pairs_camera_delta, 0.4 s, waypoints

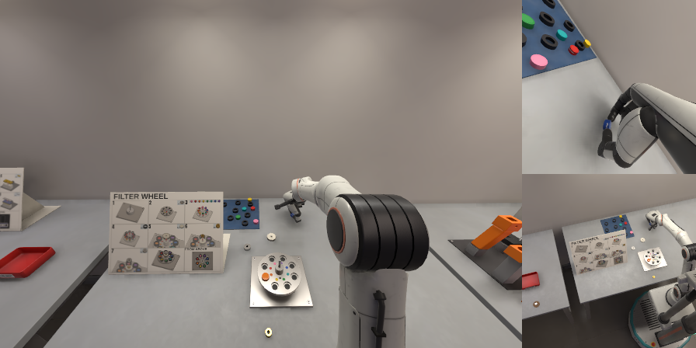R 172 218 902, 24 83 50, -22 -45 86, 9, tips 25 44 154, 25 85 157, 9 63 90, -14 60 80, -31 59 73. Base. Camera 629, 0 -88 -47

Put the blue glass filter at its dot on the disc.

position x=+1 y=+0 z=+0 rotation rx=+2.3 ry=+6.6 rz=-10.6 grip=-9 thumb thumb_x=+1 thumb_y=+6 thumb_z=-2 index index_x=+1 index_y=-6 index_z=-2 middle middle_x=+0 middle_y=+0 middle_z=+0 ring ring_x=+0 ring_y=+0 ring_z=+0 little little_x=+1 little_y=+0 little_z=+0 | base forward=+0 left=+0 turn_left=+0.0
